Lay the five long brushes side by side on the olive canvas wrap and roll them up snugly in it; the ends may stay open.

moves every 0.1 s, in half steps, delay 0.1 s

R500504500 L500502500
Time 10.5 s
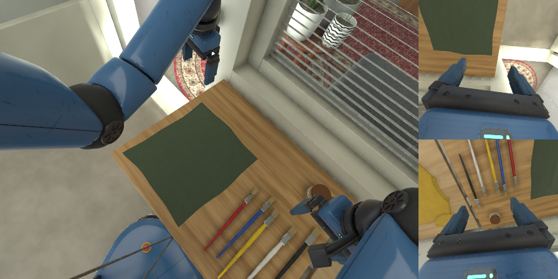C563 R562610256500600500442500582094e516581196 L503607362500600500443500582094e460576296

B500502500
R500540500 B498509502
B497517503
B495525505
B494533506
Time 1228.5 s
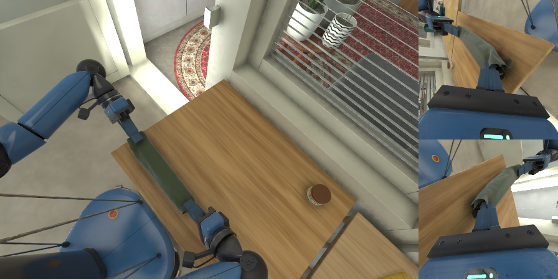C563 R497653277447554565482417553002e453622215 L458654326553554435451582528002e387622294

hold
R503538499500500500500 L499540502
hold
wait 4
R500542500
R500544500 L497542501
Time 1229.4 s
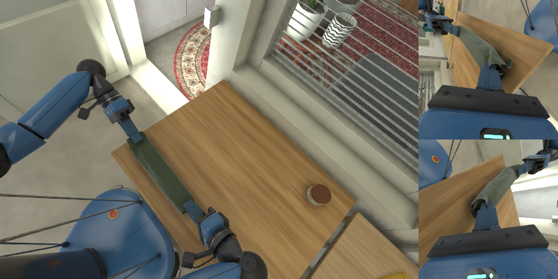C563 R497653277447554565483417553002e453622215 L458654326553554435450582528002e387622294

R501544498
R501544498 L498544499
R501546498 L500546500501500498500
R503548499501498498500 L499546502
R503548499 L499546502503502499500
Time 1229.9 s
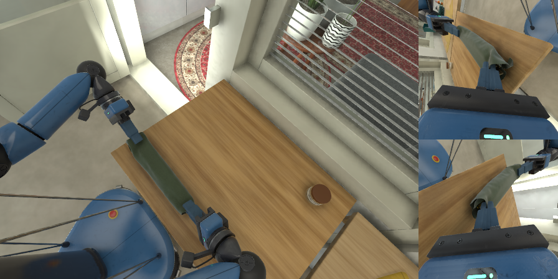C563 R497655277447554565482417553002e453622215 L458655326553554435451582528002e387622294

R502546501501498496500 L499548502503502499500
R500546500 L499548502
R501548498503498499500 L499546502501500496500
R503548499503498497500 L499546502504502495500
R503548499504498495500 L499548502503504497500
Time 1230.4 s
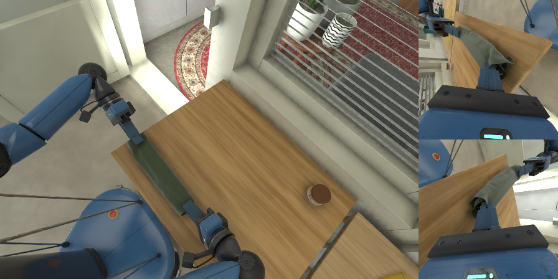C563 R497657277446553565480417551002e453622215 L458657326553554435453583530002e387622294

R502548501502496494500 L499546502503504497500
R502548501502496494500 L501546503504502495500
R503548499504498495500 L499546502504502495500
R501548498503498497500 L499544502503502497500
hold
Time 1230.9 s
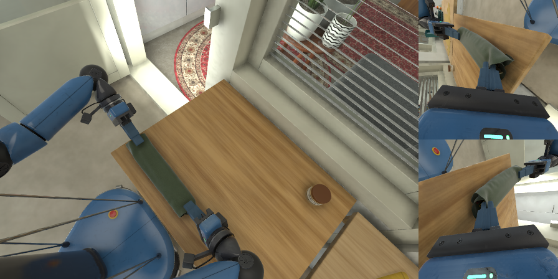C563 R497660277447553566475416548002e454622215 L458659326553554435457584534002e388622295

hold
hold
hold
hold
hold
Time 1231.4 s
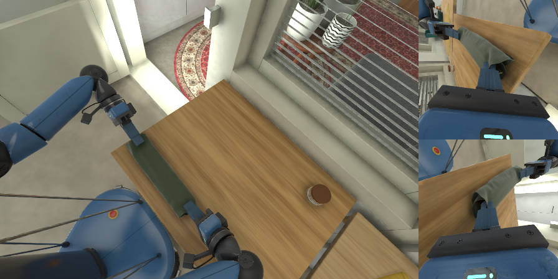C563 R497660277447553565474416548002e454622215 L458659326553554435457584535002e388622295

hold
R501534498 L498536499499500502500
R501532498497502501500 L496534499499498504500
R499530497497502503500 L496532500
R497530497497502503500 L496532500497498503500
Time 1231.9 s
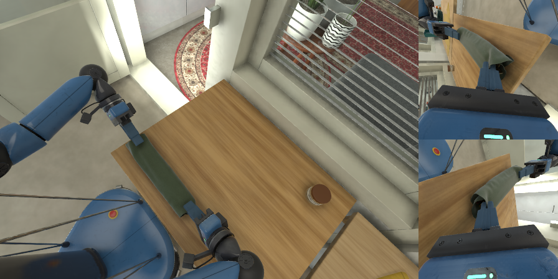C563 R497659277447554565475416549002e454622215 L458658326553554435456583534002e387622294

R497530497497504503500 L496534499497498503500
R497532497 L494534498497496503500
R497532497499502504500 L494534498499496504500
R496532494499502504500 L494534498499498504500
R496534494 L495536496
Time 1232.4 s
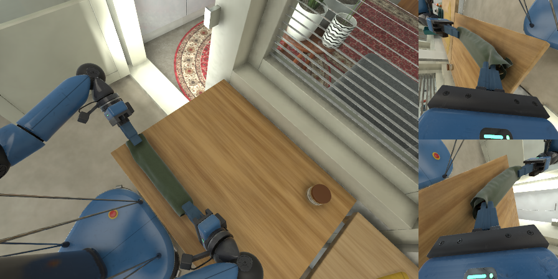C563 R496657276446553565479417551002e452622215 L457657325553554435453583531002e387622293

R497536497 L495538496
R497536497 L493538497
R496536494 L493538497
R494538493 L495538496
R494538493 L495538496
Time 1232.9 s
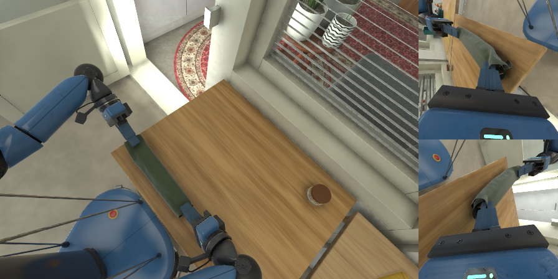C563 R495656275447553566479417551002e451622214 L455656324553554435453583530002e386621292

L495538496
R499538497 L494540498
R497538497 L496540499
R497540497 L496540499
hold
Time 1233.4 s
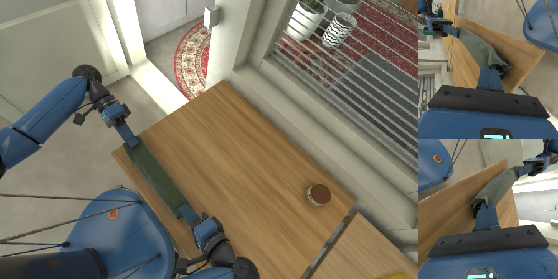C563 R493656274446553566480417551002e449621214 L455656323553554435453583530002e386621291

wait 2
R503540499
R502544501 L499542502
R502544501
R502544501 L501542503
R504544500 L502544501
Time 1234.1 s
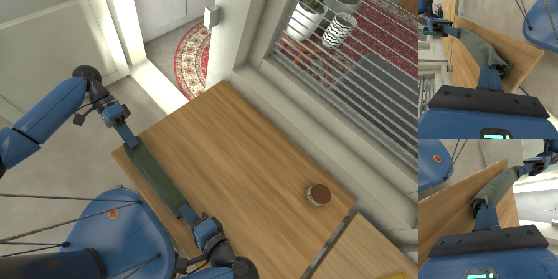C563 R494657274446553566480417551002e450621214 L454657323553554435453583530002e386621291

R504546501501500498500 L502546501501500498500
R502546501501498498500 L501546503
R502546501501498498500 L500544504503502499500
R502546501 L501544503503502499500
R502546501501498496500 L501542503
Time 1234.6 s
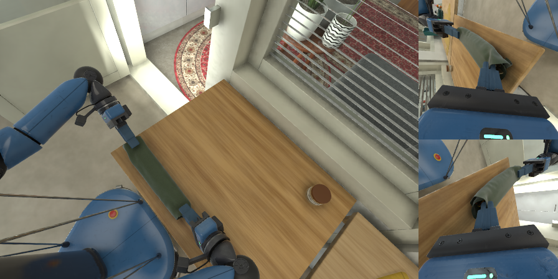C563 R494659275446553565478416550002e451621214 L455658324553554435454583532002e386621292

R504546501 L501542503501502496500
R504546500501498496500 L501544503503502497500
hold
hold
hold
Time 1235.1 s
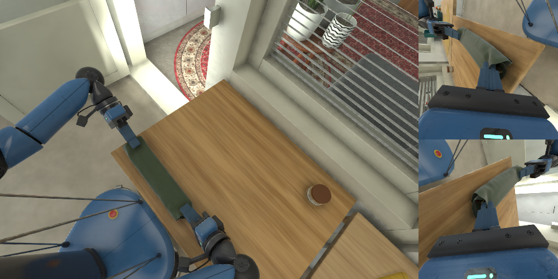C563 R495660275447554565475416549002e451622214 L455659324553554435456583534002e386621292

hold
hold
hold
hold
hold
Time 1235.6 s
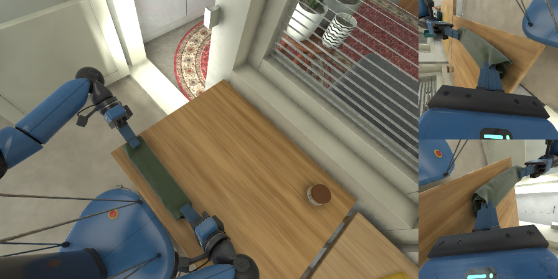C563 R495660275447554565475416549002e451622214 L455659324553554435456583534002e386621292

hold
hold
hold
R500538500500500500515 L500538500500500500514
R499536502500500500508 L502536501500500500507
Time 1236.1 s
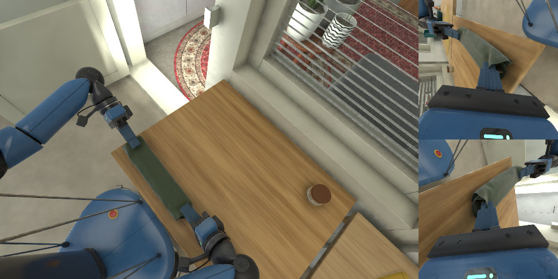C563 R495660275447554565475416549002e451622214 L455659324553554435456583534002e386621292

R499534502 L502534501
R497534501500500500512 L503532499500500500511
R497534501
L501536498501500498509
R497538501503500499508
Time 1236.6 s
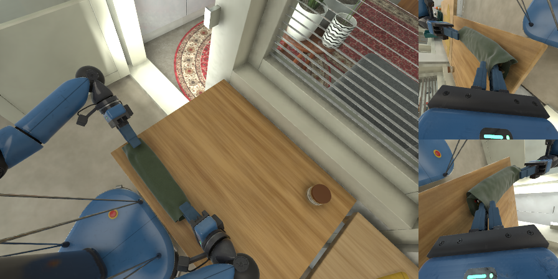C563 R495659276447554565475416549010e451622214 L456658324553554435456583534018e386621292

R499538502503498499506 L500536500501502498500
R503538497 L497536501501502498500
R507538494501498498500 L496538505503502499504
R507540494 L495538507
R505538493501500498503 L495538507501502498500
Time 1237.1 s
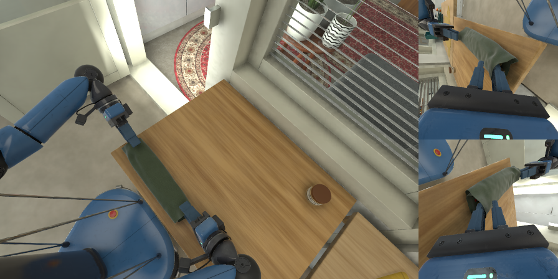C563 R495658275446554565473416547020e451622214 L455657325553555435458583536022e386621292

R506538490503498499500 L493538508501502496500
R510538487503498497500 L491540512
R512538485501498496500 L490540513503502497500
R512536485501498496500 L489538511503502497505
R512536485503496497500 L487538510503502497500
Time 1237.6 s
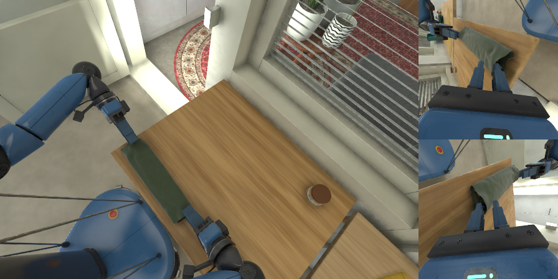C563 R498658272447554565470416545023e452622215 L453657327553554435461584538022e387622293

R512536485503496497504 L489538511
L495540507501502498500
L499540504500502500497
R500540500500500500497
hold
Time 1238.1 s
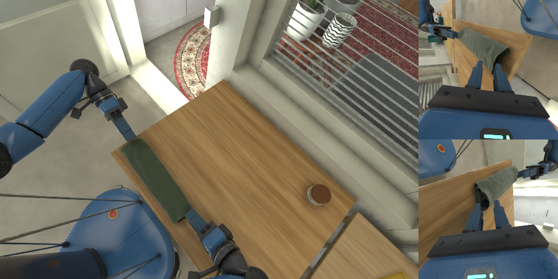C563 R500658269446553565468416543027e454622216 L451657329553554435462584539027e388622294

hold
R498540499500500500507
hold
hold
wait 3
R501538496506492490504 L496540500510508491504
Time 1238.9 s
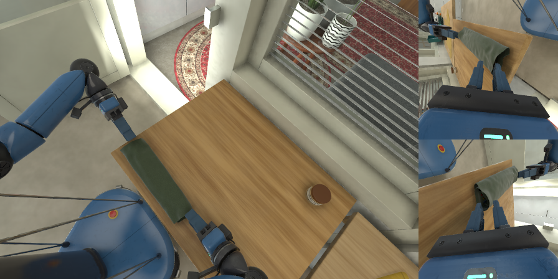C563 R499658269447553565468416543024e454622216 L451657329553554435462584539024e388622294

R503538493513484479509 L491540505518516481509
R503540493517480474500 L491538507521520480500
R505540493517480474504 L493538508523520481513
R505538493514480475500 L493540508523520479500
R503538493514480475504 L491540507521522478504
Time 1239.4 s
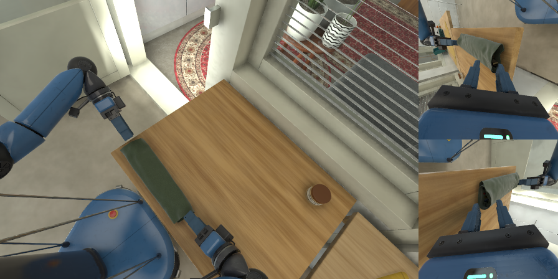C563 R500658268447556564449419528037e454622216 L450656331552557436481581556037e388622294

R501538492516480476500 L493540508521522480500
R501538492516478476505 L493540508521520480505
R503538493514478475500 L493540508521520480500
R504540495515480474504 L493540506522520483504
R504540495516480476500 L493540506522520483500
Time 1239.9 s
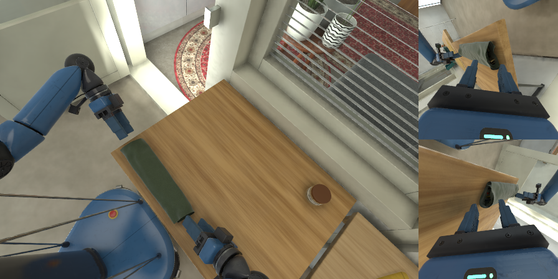C563 R501657265448559562427431505046e453622216 L448656333551559438509569572046e388622294

R502540494516478476506 L494542504521522480506
R502542494516478476500 L496544505521522480500
R501544496513478477506 L496544505520522482506
R503544497513480477500 L495542502520520482500
R503544499515480478506 L496542500518520481506
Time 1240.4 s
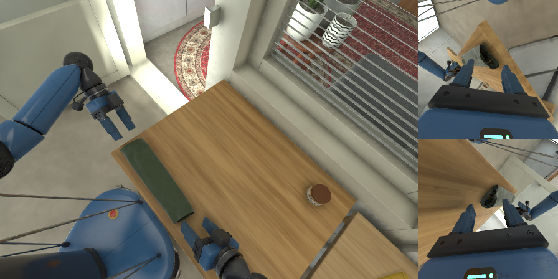C563 R502658264450562560415451480062e453622216 L446657334549562439535549580062e389622295

R499544497515478478500 L496544500518522481500
R500544496513478477506 L497544503520522482506
R501544496513478479500 L497544503520522482500
R501544498514478480506 L497544503517522483506
R501542498515478478500 L497546503517522483500
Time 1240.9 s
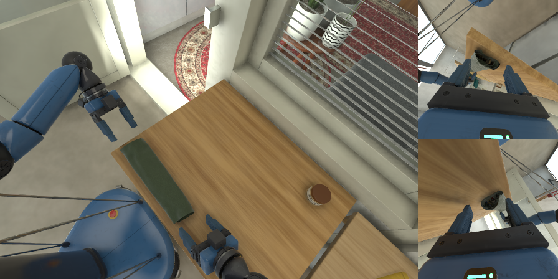C563 R503659263451564559414473457074e453622216 L445658334548565441559526577074e388622294

R501542496513478477506 L497546501520522482506
R501544496513478479500 L496544500520522482500
R500544496512480481500 L496542500517520483500
R501542498509488488500 L497542501510512491500
R500540500504496495500
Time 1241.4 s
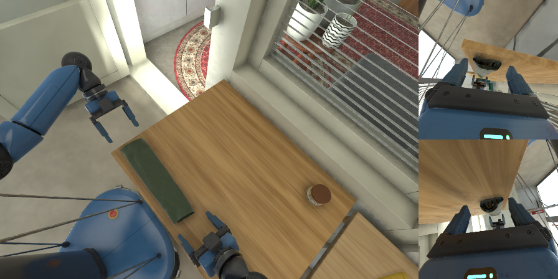C563 R503661263452567557422497437086e452622215 L444659335547567443576502565086e388622294

L500540500500502500500
hold
hold
R500538500
R500530500e502492501 L500530500e500490500
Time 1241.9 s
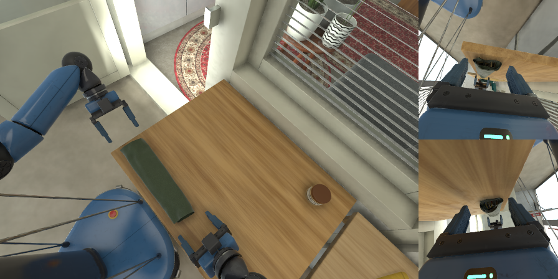C563 R503661263452567557423500436086e452622215 L444659335547567442578500563086e388622294

R500518500e502476501 L500516500e500476500
R500504500e500464500 L500502500e500464500
R500492500e500460500 L500492500e501460498
R500488500e500460500 L500490500e501460498
R498494499e500460500 L500496500e500460500
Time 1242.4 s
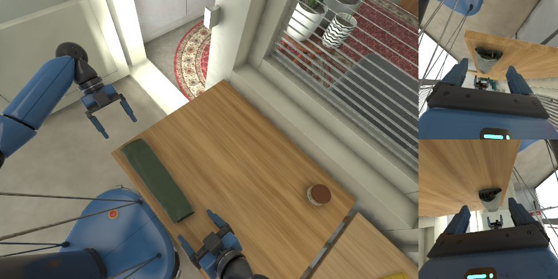C563 R503651263452567557423500436086e452615215 L444650335547567442577501563086e388615294

R498498499e500460500 L500498500e500460500
R500502500e502460501 L500502500e500460500
R500502500e502460501 L500500500e500460500
R500502500e502460501 L500502500e500460500
R500504500e502460501 L500504500e500460500
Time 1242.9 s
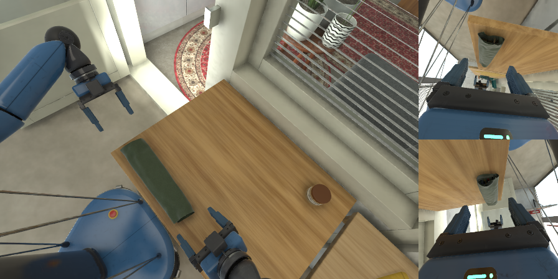C563 R503640263452567557423500436086e452604215 L444639335547567442577501563086e388604294

R500514500e502460501 L500514500e500460500
R500528500 L500528500
hold
hold
hold
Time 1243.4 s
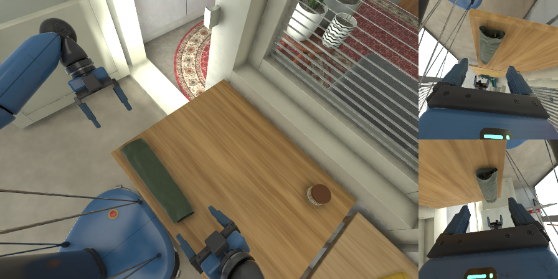C563 R503636263452567557423500436086e452596215 L444634335547567442577500563086e388597294

hold
hold
hold
hold
hold
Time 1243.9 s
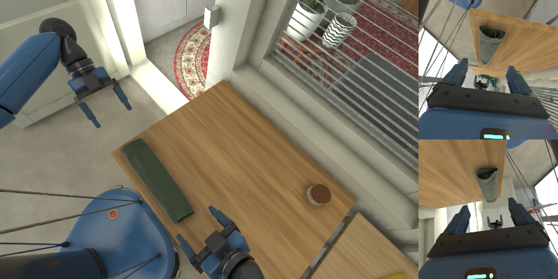C563 R503636263452567557423500436086e452597215 L444634335547567442577500563086e388597294

hold
hold
hold
hold
hold
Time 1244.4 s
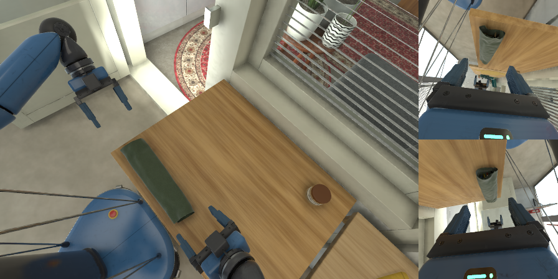C563 R503636263452567557423500436086e452597215 L444634335547567442577501563086e388597294

done
